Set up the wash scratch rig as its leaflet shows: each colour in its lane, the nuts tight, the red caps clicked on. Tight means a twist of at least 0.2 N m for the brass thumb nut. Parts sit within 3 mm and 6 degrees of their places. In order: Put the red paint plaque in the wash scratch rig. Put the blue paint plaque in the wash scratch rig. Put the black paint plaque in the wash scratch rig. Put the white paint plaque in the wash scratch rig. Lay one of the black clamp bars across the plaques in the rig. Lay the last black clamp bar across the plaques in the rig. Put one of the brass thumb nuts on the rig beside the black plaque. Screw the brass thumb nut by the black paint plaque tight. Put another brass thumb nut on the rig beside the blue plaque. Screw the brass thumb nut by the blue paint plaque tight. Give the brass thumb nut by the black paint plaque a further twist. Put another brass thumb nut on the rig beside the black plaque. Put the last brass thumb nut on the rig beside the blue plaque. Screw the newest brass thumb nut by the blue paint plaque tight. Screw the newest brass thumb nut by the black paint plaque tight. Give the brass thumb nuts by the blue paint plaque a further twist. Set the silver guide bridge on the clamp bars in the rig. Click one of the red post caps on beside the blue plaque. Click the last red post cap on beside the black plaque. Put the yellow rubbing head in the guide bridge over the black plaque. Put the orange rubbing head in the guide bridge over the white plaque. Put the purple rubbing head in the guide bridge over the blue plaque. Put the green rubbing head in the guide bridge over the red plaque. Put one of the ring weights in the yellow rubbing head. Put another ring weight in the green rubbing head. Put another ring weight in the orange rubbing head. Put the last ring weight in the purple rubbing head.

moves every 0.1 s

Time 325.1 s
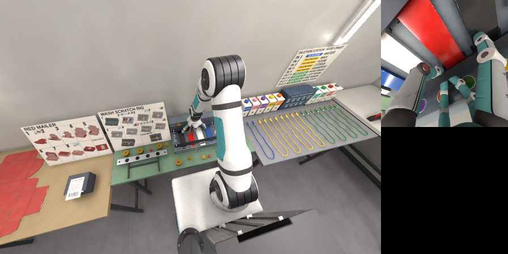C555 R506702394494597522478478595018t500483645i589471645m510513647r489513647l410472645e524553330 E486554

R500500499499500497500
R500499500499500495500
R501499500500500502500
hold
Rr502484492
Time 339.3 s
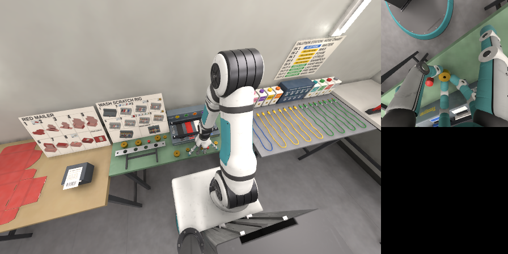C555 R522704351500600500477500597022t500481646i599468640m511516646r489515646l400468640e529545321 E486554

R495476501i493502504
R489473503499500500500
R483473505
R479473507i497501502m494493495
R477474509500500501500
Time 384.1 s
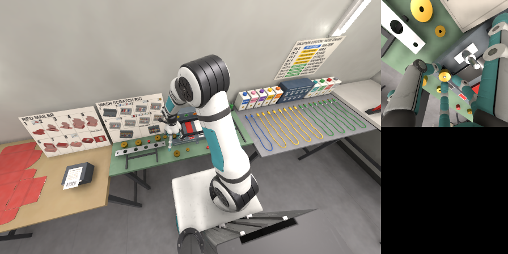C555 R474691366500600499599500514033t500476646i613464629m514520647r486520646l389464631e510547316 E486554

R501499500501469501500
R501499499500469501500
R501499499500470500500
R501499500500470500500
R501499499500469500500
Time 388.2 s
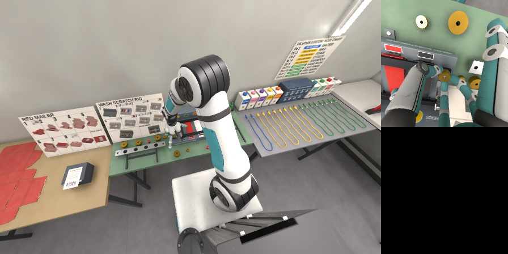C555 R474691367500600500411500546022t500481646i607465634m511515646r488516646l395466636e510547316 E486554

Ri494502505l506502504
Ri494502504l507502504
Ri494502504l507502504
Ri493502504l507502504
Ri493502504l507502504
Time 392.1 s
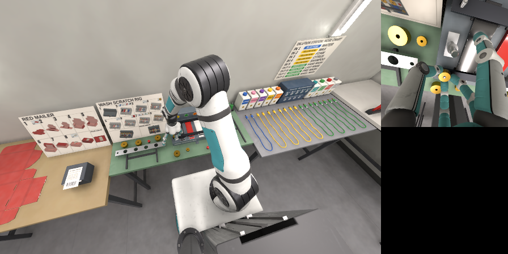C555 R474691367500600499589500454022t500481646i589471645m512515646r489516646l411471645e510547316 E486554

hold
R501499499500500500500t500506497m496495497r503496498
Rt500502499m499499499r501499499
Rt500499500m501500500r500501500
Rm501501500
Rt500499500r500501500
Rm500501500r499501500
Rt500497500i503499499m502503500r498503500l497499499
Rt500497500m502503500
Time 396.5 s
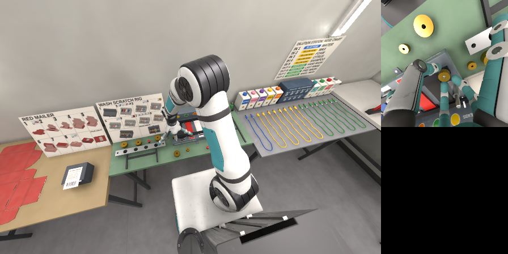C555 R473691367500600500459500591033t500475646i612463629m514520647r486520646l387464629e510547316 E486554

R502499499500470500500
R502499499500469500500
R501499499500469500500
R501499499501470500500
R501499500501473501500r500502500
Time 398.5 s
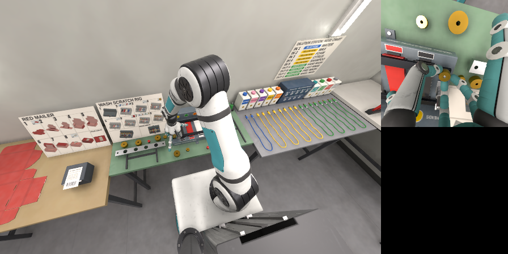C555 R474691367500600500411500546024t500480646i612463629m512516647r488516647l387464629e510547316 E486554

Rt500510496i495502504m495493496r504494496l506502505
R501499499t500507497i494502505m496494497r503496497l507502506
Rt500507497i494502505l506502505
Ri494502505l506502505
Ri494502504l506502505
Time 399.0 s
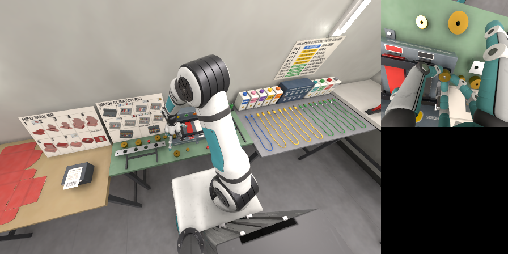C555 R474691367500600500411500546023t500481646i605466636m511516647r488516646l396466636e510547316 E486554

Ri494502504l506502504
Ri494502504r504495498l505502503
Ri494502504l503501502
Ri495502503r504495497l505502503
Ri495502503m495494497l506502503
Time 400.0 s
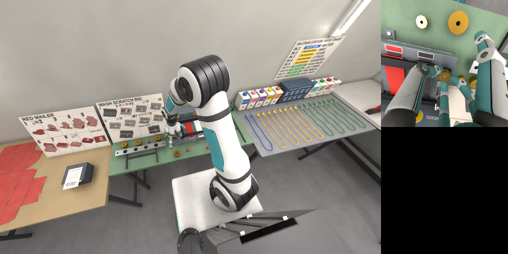C555 R474691367500600500411500546022t500481646i590471645m511516647r488516646l410471645e510547316 E486554

Rm495493496l502501501
hold
Rr504494497
R501499500500504500500t500509496
R501499500500517500500r505494497
R501499499500531501500t500509495
R501499499500537501500t500510495m494493495r505494496
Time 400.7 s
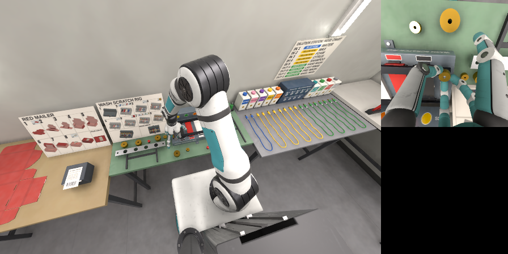C555 R474691367500600500421500561022t500481646i589471645m512515647r488515646l411471645e510547316 E486554

R501499499500537500500
R500499499500537500500
R501499499500534500500
R501499500500520500500
hold
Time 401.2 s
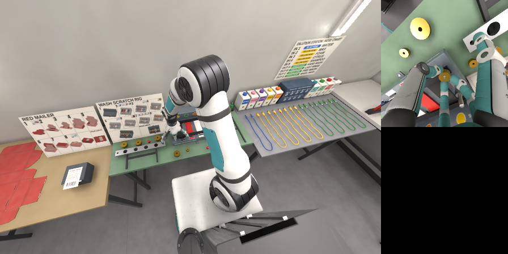C555 R474691367500600500475500597022t500482646i589471645m511516646r488516646l411471645e510547316 E486554

R501499500500501500500
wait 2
Rt500507497m496495498r503496498
Rt500502499m499499499r501499499
Rt500499500m500501500r500501500
R501499499m500501500r500501500
Rt500499500m501501500r499501500
hold
Rt500497500m502503500r498503500
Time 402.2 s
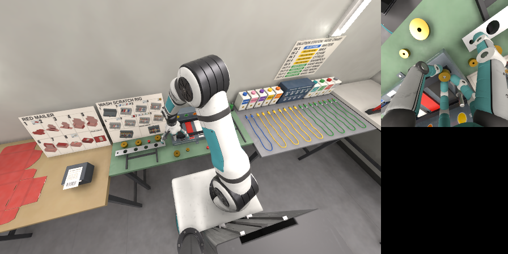C555 R474691367500600500476500597026t500479647i589471645m513517647r487517646l411471645e510547316 E486554

Rt500496499
Ri502500499r499502500l498499499
Rt500498500i512496494l488496493
Ri516495491l485495491
Ri515495490l485495491
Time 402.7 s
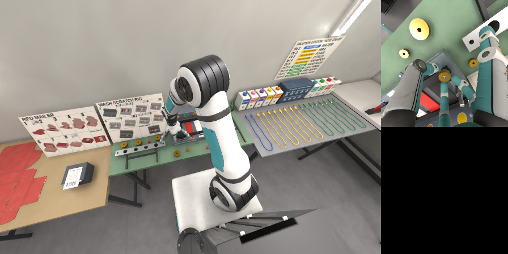C555 R474691367500600500476500597033t500475646i601467639m514520647r486519646l400468639e510547316 E486554

Ri511497492r500501500l488496491
Ri509497492l491497492
Rl493498494
Ri504499496
Rl498499498
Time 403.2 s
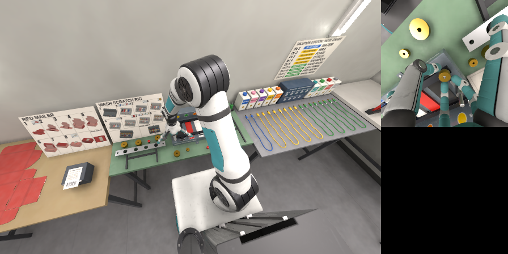C555 R474691367500600500476500597033t500475647i612464630m514520647r486520646l387464629e510547316 E486554

hold
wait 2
Rt500502500m499498500r501499500
Rt500505500m497496500r502496500
Rm497496500
Rt500505500m497495500r502496500
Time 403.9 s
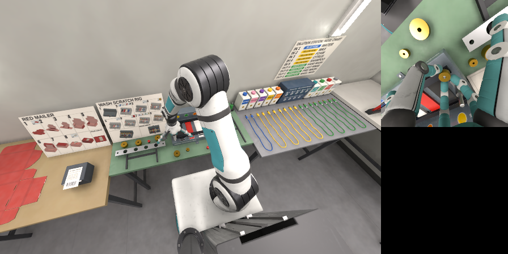C555 R474691367500600500476500597026t500479647i612464629m512517647r487517646l388463629e510547316 E486554

Rt500505500m497495500r503496500
Rt500500499m499499499r503496500
Rt500503498i500500501m497497498r502498499l500500501
Rt500507496i497501503m496494496r503496497l504501504
Rt500509495i494502505m494493495r504495495l506502505
Rt500507497i494502505m495494496r503496497l507502506
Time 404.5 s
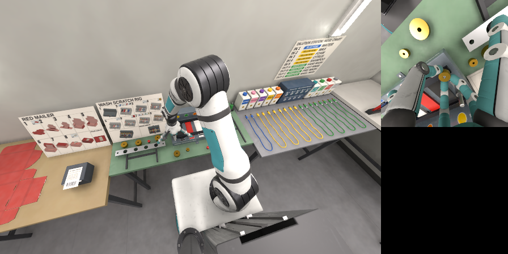C555 R474691367500600500476500597023t500481646i610464631m511515647r488516646l390464632e510547316 E486554

Ri494502505l508503506
Ri494502505l505502504
Ri494502505
Ri494502504
Ri494502504l499500499
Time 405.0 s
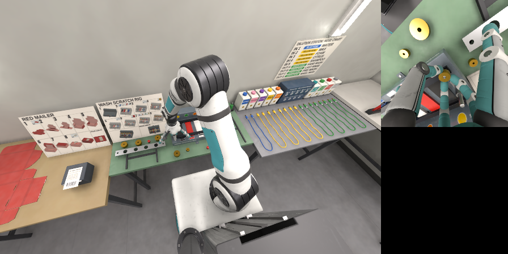C555 R474691367500600500476500597023t500481646i602467638m511515647r488516646l401468640e510547316 E486554

Ri493502504
Ri493502504
hold
Ri495502503l497499498
hold
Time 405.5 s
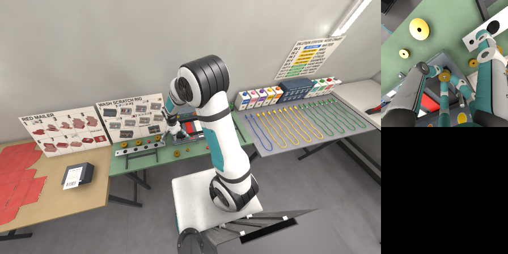C555 R474691367500600500476500597023t500481646i593470643m511515647r488516646l404469643e510547316 E486554

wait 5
Rt500507496i499500500r504495497
Rm495493496
hold
Ri499500500
hold
hold
hold
R501499499500501500500
R501499499500507500500
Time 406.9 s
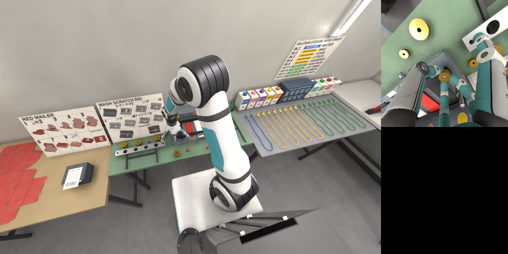C555 R474691366500600500478500598023t500481646i589471645m511515647r488516646l402469642e510547316 E486554

R501499500500513500500
R501498500500515500500
R501498499500515501500
R501499499500515501500
R501499499500516500500
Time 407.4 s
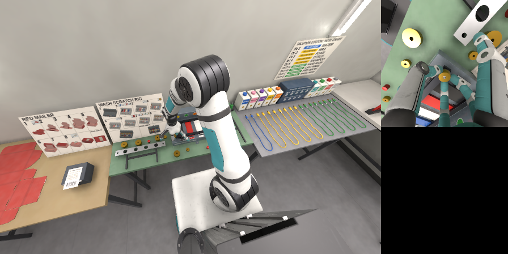C555 R473691367500600499506501600023t500481646i589471645m511515647r488516646l402469642e510547316 E486554

R501499499500516500500
R501499499500515500500
R501498500500515500500
R501499500500515500500
R501499499500515500500
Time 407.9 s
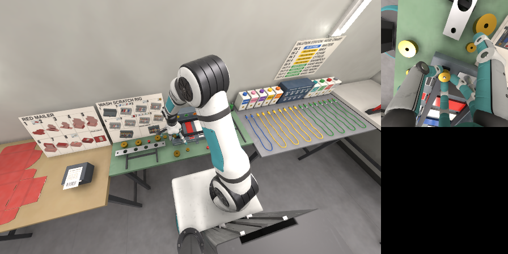C555 R473691367500600499535501594022t500481646i589471645m511515647r488516646l402469642e510547316 E486554

R501498499500515500500
R501499499500515500500
R501499499500516500500
R501498499500516500500
R501499500500515500500t500508496
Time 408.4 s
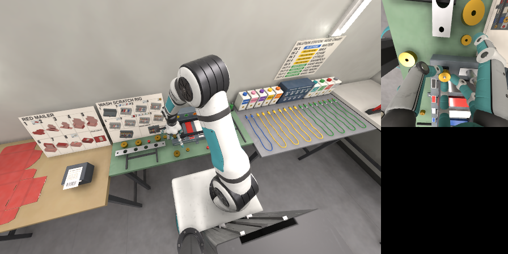C555 R473691367500600499560500580023t500481646i589471645m512515647r488516646l402469642e510547316 E486554

R501499500500515500500m494493496r504494497
R501498499500514500500
R501499499501508500500
hold
hold
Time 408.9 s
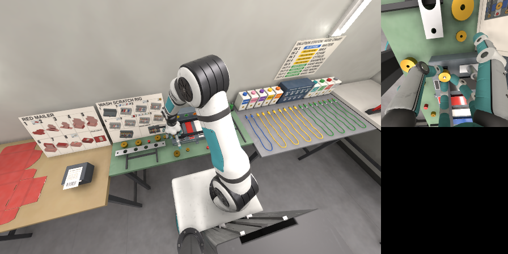C555 R473691367500600500572500569022t500481646i589471645m511515647r488516646l402469642e510547316 E486554

R501499500500503500500
R501499500500517500500
R501499499500530501500
R501499499500535501500t500509496
R501499500500536500500m494493495r505494496
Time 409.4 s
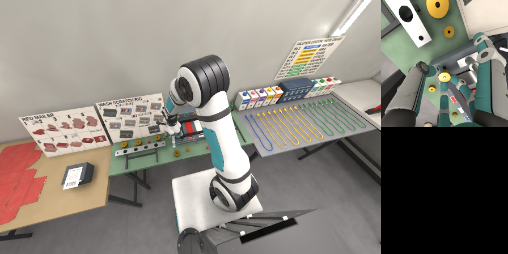C555 R473691367500600500595500532022t500481646i589471645m511515647r488516646l402469642e510547316 E486554

R501499500500536500500
R501499499500535500500
R501499499500535500500
R501499500500536500500
R501498500500533500500
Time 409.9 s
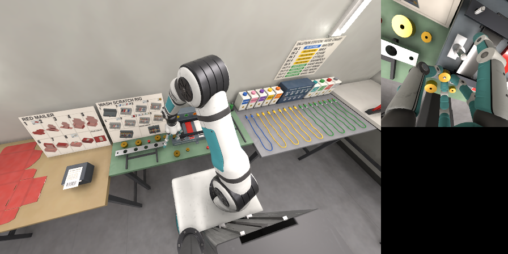C555 R473691367500600500594500466022t500481646i589471645m511515647r488516646l402469642e510547316 E486554

R501498499500519500500
R501499499500506500500
Rt500507496m494493496r504495497
hold
Rt500504498m497496498r502497499l499499499
Rt500501500m499499500r501499500l499500500
Rt500499500m500501500r500501500
hold
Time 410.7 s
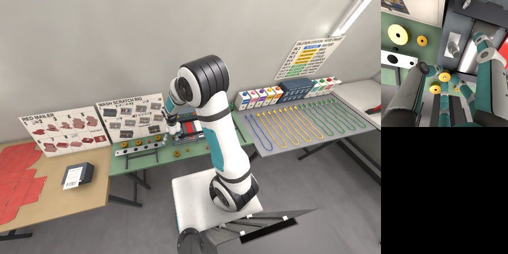C555 R473691367500600500590500456024t500480647i589471645m512516647r488517647l403469642e509547316 E486554

Rm500501499r499501499
Rt500499500m501501500l501500501
Rt500496500i502499499m502503500r498503500l500500501
Rm502503500
Ri508497496l495498497
Ri515495491l491497493
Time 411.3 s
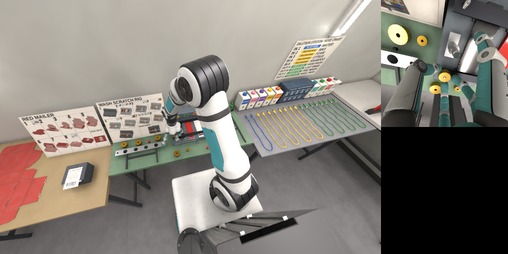C555 R473691367500600500590500456032t500476646i591470644m514520647r486520646l402469642e510547316 E486554

Rt500499500i516495490l492497494
Ri514496490l490496491
Ri510497492l492497493
hold
Ri504499496l496499496
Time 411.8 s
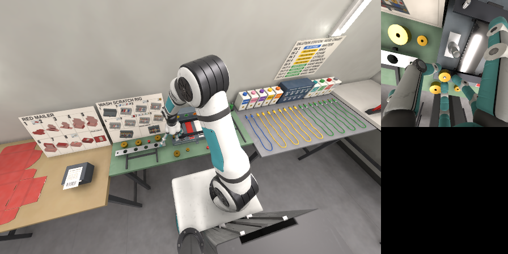C555 R473691367500600500590500456034t500475646i610464631m514520647r486520646l389464631e510547316 E486554

hold
hold
R501499499500497500500
R501499499500486500500
R501499500500475500500i500500501
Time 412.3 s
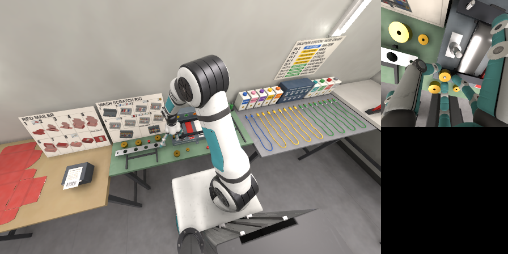C555 R473691367500600500593500465034t500475646i612464629m514520647r486520646l388464629e509547316 E486554

R501499500500470500500
R502499499500470501500i500499500
R502499499500470501500
R501499499500469500500
R501499500500469500500i503499497
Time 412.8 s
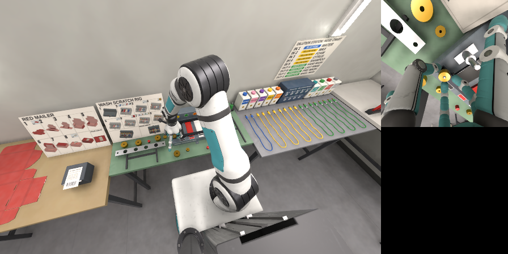C555 R473691367500600500598500521034t500475646i610464632m514520647r486520646l388464629e509547316 E486554

R501499500500470500500
R501499500500470500500
R501499499500469501500i502500498
R501499499500469501500
R501499499500470500500
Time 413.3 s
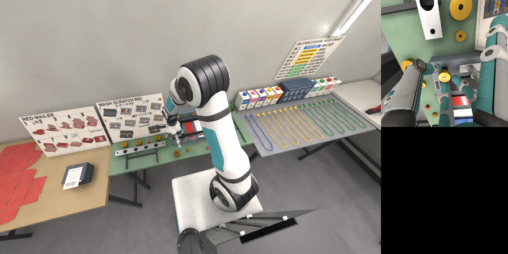C555 R473691367500600500570501571034t500475646i611464631m514520647r486520646l388464629e510547316 E486554

R501499499500470500500i503499497
R501499499500469500500
R502499500500469500500
R501499501501469501500i502499498
R501500500500470500500m503501500
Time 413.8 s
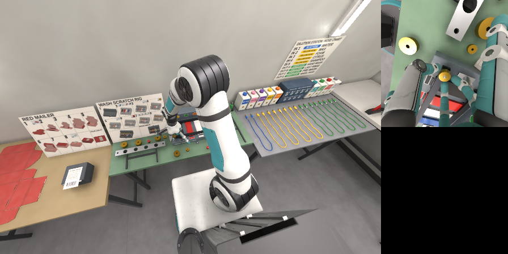C555 R474691367500600500519500598033t500475646i612463630m514520647r486520646l388464629e510547316 E486554

R501499499500470500500m501500500
R501499499500469500500
R501499500500469500500
R501499500500470500500
R501499499500470500500
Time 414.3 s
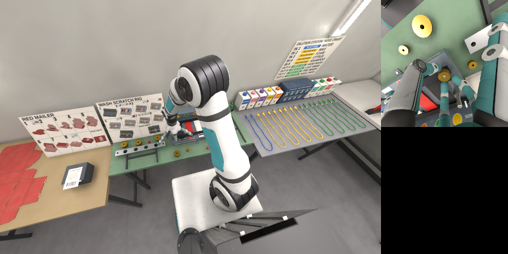C555 R474691367500600500463500593034t500475646i613463629m515520647r486520646l388464629e510547316 E486554

R501499499500469500500
R501499499500469500500
R501499499500470501500
R501499499500470501500
R501499500500506500500
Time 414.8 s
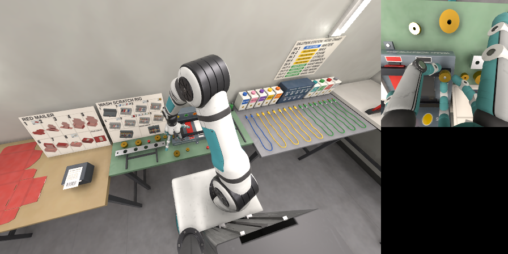C555 R474691367499600500418500557033t500475646i613463629m515520647r486518646l388464629e510547316 E486554

Rr500502501
hold
Rr498502501
hold
R501499500500501500500t500498500m501502500r497504501
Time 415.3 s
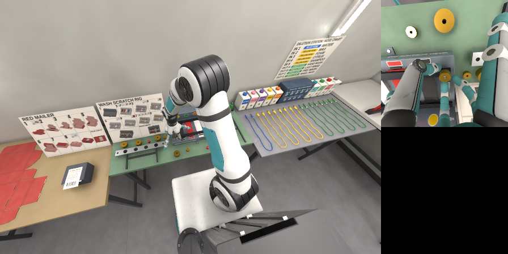C555 R474691367500600500429500570033t500475646i613463629m515520647r486520647l388464629e510547316 E486554

R501499500500502500500t500494500m503505500r494507500
R500500499500503500500t500491500m505508500r491511500
R500500500500504500500t500492500m505507500r491513500
R500499501500504500500r492513500
R500499501500504500500r494512501
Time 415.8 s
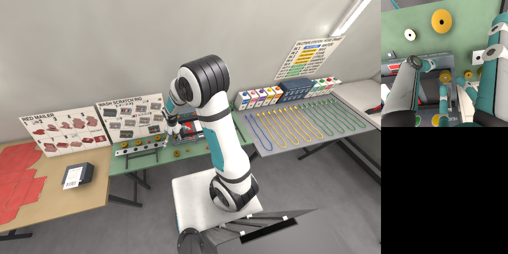C555 R474691366500600500434500575055t500466646i613463629m520528647r476529646l388464629e509547316 E486554

R499499501499504500500r497510501
R500499500499504500500r500506501
R501499500500504500500r502504501
R501500500500503500500r503503501
R501500499500502500500r503501501
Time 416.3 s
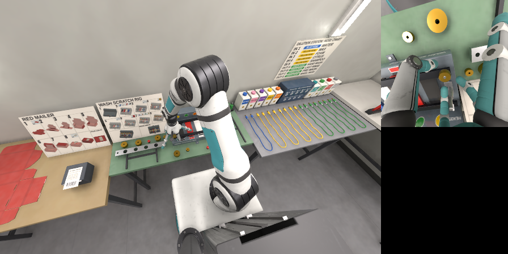C555 R474691367500600500439500579058t500465646i613463629m520528647r476533647l388464629e509548316 E486554

R501499499r503500500
Rr503499500
Rr503498500
Rr503497500
Rr503497500
Rr503497500
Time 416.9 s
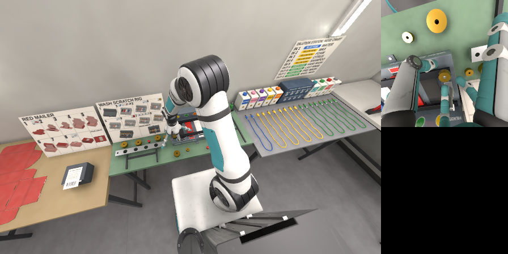C555 R474691367500600500439500580054t500465646i613463629m520528647r480530647l388464629e510547316 E486554

hold
Rr501498500
hold
Rr499500500
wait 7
R501499499500499500500
R501499499500493500500
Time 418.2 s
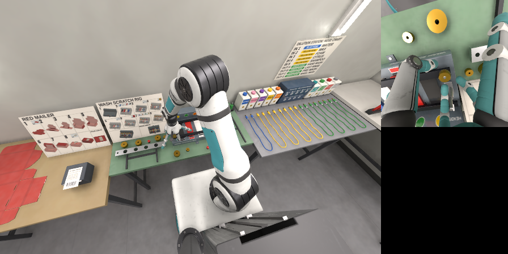C555 R474691366500600500439500579053t500465646i613463629m520528647r480528647l388464629e510547316 E486554

R501499500500486500500
R501499499500503500500
hold
hold
R501499500
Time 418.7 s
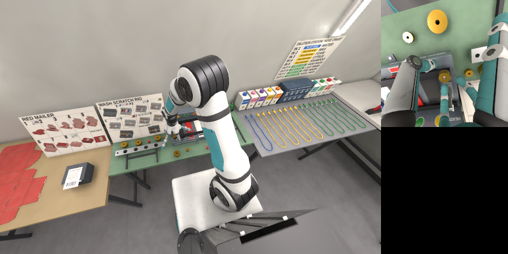C555 R474691366500600499438501579053t500465646i613463629m520528647r480528647l388464629e510547316 E486554

hold
Rt500498500m501502500r498502499
R501499499500502500500t500494500m503505500r496506499
R501499499500503500500t500491500m505507500r493510499
R501499499500504500500t500489500m507509500r493510500
R501499499500504500500
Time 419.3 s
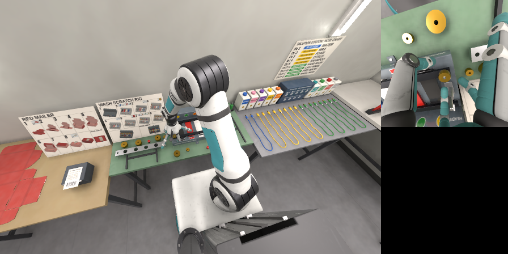C555 R474691366500600499441501581071t500457646i613463629m525534647r474536646l388464629e509547316 E486554

R501499499500504500500t500495500
R502499500500504500500
R502499500500504500500m501501500
R501499500500504501500
R501499499500504501500
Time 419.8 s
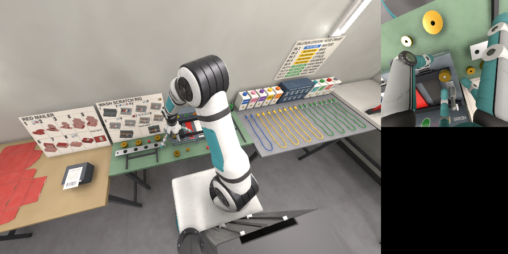C555 R474691367500600499448501585080t500452646i613463629m528539647r472539646l388464629e510548316 E486554

hold
hold
hold
hold
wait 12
R501499499500495500500
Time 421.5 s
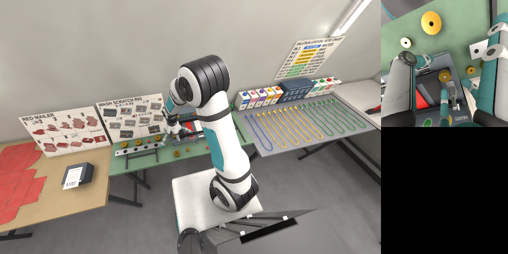C555 R474691366500600499449501586080t500452646i613463629m528539647r472539646l388464629e510547316 E486554

R501499500500486500500
R501499500500480500500
R501499500500478500500
R500499499500477501500
R499499499500477501500r506505501
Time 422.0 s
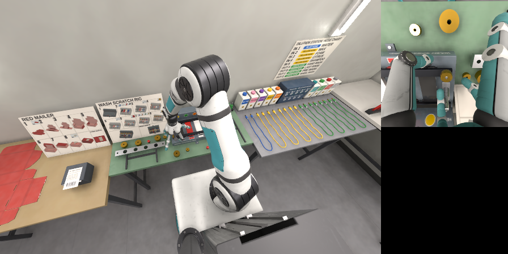C555 R474691367500600499421500562081t500452646i613463629m528539647r462531645l388464629e509547316 E486554

R500499499500508499500r509508501
R498499499500517499500r513511502
Rr509508501
Rr507506501
Rr508506500
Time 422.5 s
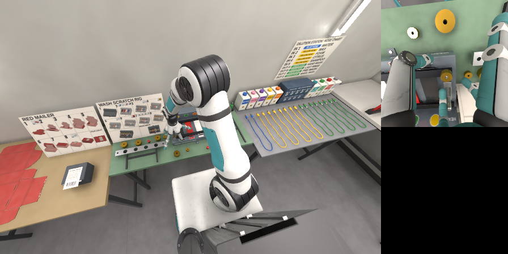C555 R474691367500600499430501571081t500452646i613463629m528539647r468536647l388464629e510547316 E486554

R499500499500503500500r508507500
R499500499500510500500r509507500
R499499499500516500500r509508500
R499499499500518500500
R500499500500519500500
